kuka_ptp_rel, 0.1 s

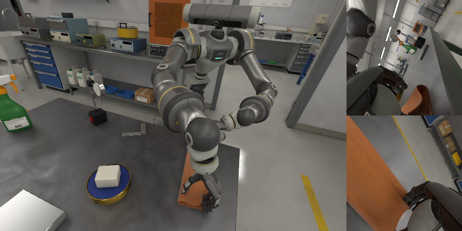R joints 101 42 -77 43 86 -76 -63, 749 -422 33, -10 -46 -88, 48 76 -45, 48, tips 13 9 105, 18 70 105, 4 70 105, -11 70 102, -23 72 92. L joints 82 -1 -78 71 115 -39 -84, 549 -291 32, 9 -61 -79, 46 73 -51, 48, tips 12 -9 105, 18 -70 105, 3 -69 106, -10 -70 102, -23 -72 92. Torso joints 181. Camera 953 -603 453, -76 37 -53, 40 91 6

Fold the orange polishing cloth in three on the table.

R: PTP_REL {A1 -0.14, A2 0.16, A3 0.37, A4 0.04, A5 0.35, A6 0.23, A7 -0.21}
R: GRIP(48.2)
L: PTP_REL {A1 0.24, A2 0.02, A3 -0.21, A4 0.08, A5 -0.32, A6 0.07, A7 0.25}
L: GRIP(47.9)
